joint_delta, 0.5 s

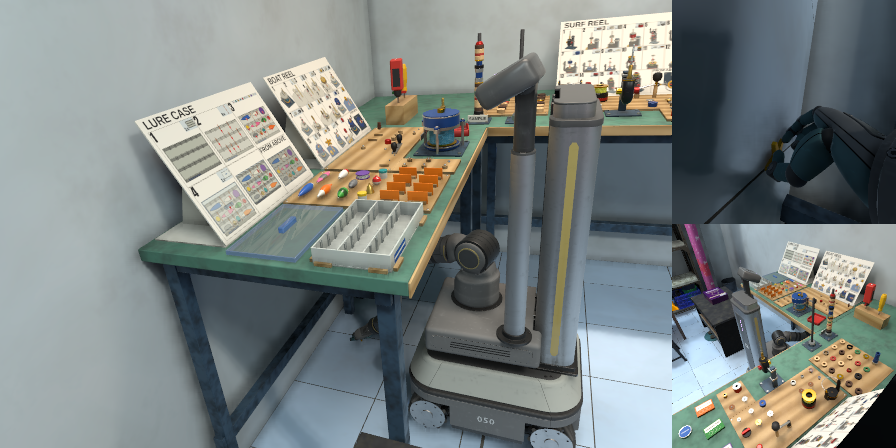R joints 17 99 -1 71 -12 -45 -52, 530 -144 8, 37 -55 -74, 83 56 0, 7, tips 15 25 90, 15 53 91, 6 37 62. Torso joints 11. Base. Camera -116 1249 1223, 40 -82 -42, -91 -39 -11

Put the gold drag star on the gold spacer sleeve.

R510520503481482482516502t500499500i500501500m500500501 B500500500
